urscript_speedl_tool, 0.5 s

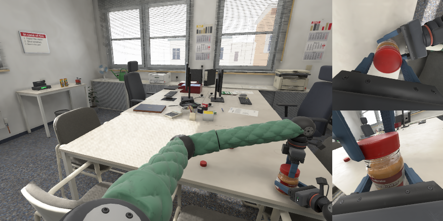R 554 568 628, -20 18 96, 98 1 21, 76. L 554 492 623, 0 100 0, -45 0 -89, 72. Camera 611, 0 32 95, 100 1 0

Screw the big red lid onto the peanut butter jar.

speedl(in_tool([0.000, 0.000, 0.000, 0.00, 0.00, 0.00]), a=5) # right
rq_move(102) # right
speedl(in_tool([0.000, 0.001, 0.013, 0.00, 0.00, 0.00]), a=5) # left
rq_move(110) # left
